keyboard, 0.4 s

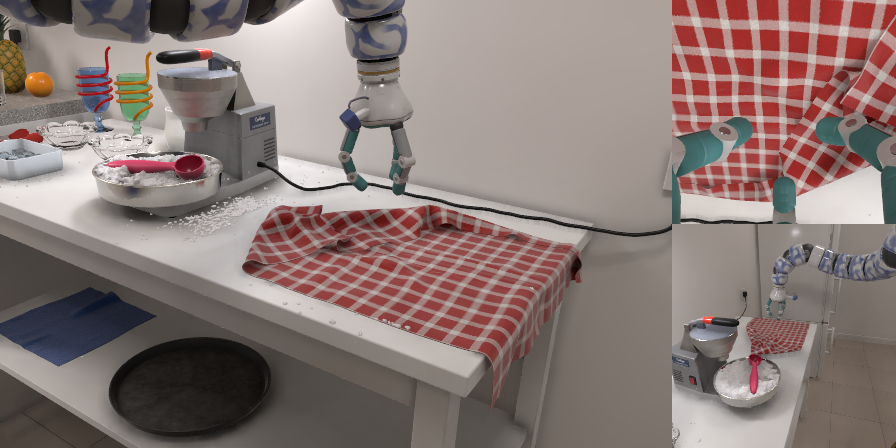R 82 274 896, 12 99 5, -49 1 87, 52, tips 0 -34 146, 29 17 147, -29 17 147. Camera 406, 1 36 93, 100 -3 0

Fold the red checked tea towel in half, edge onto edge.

> a81 f3 w6 k2 e2 j4
